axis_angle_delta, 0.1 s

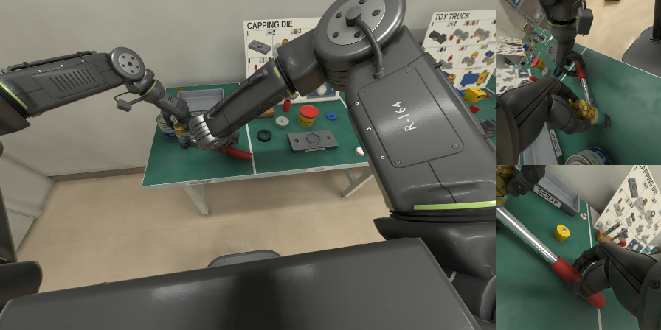R 496 18 36, 0 0 -100, 92 -40 0, 19, tips 13 22 104, 20 53 105, 5 54 105, -9 36 47, -18 35 43. L 547 156 98, 8 14 -99, 16 98 15, 18, tips 12 -16 104, 13 -58 105, 6 -36 58, -8 -34 52, -17 -32 47. Base. Camera 123 -8 487, 54 -7 -84, -13 -99 0

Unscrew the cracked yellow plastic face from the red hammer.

right position: 0.0 0.0 -0.3; rotation: -0.54 0.82 -0.20 0.1; gripper: 0.4; thumb: 0.3 1.8 -0.5; index: -0.1 -0.9 -0.3; middle: 0.0 -0.6 -0.3; ring: 0.0 0.0 0.0; little: 0.1 -0.1 0.1
left position: 0.0 0.1 0.0; rotation: -0.08 -0.12 0.99 25.8; gripper: 0.3; thumb: 0.2 -1.5 -0.3; index: 0.2 1.4 -0.4; middle: 0.0 0.0 -0.3; ring: 0.0 0.0 -0.1; little: 0.0 0.0 -0.1
base: 0.0 0.0 0.0
